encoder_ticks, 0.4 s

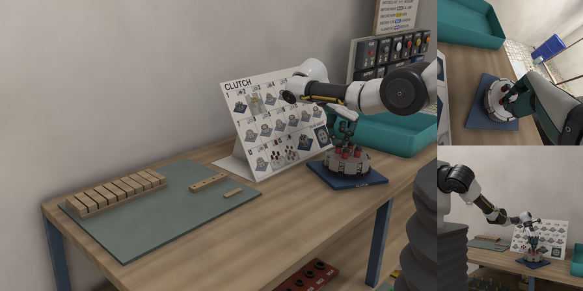R joints 51 6 34 -26 -108 126, 521 -381 102, 0 0 -100, -70 -71 0, 3, tips 14 33 124, 16 58 126, 7 45 63, -10 42 56, -22 42 51. Torso joints 439. Base. Camera -14 593 512, 68 -63 -37, -68 -73 -1
2628,2111,2432,1756,819,3487,3,14,33,124,16,58,126,7,45,63,-10,42,56,-22,42,51,439,0,0,2048

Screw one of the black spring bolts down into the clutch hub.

2425,2107,2785,1672,939,3043,11,14,30,124,15,66,125,7,44,67,-10,41,62,-21,40,55,439,0,0,2048
